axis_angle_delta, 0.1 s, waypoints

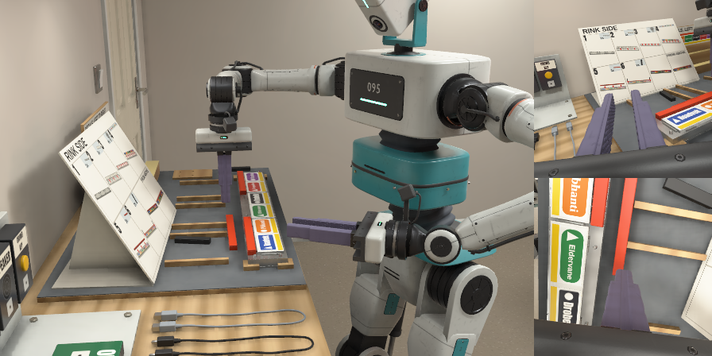R 448 -172 75, 0 0 -100, 94 -35 0, 0. L 465 213 130, 70 -72 0, -72 -70 0, 24. Base. Camera 972 1128 531, -42 -86 -28, -90 44 -1

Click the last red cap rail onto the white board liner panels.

right position: 2.6 8.6 0.9; rotation: 0.39 -0.91 -0.15 0.4; gripper: 2.6
left position: 0.0 0.0 0.0; rotation: 0.82 0.07 -0.57 0.7
base: 0.0 0.0 0.0
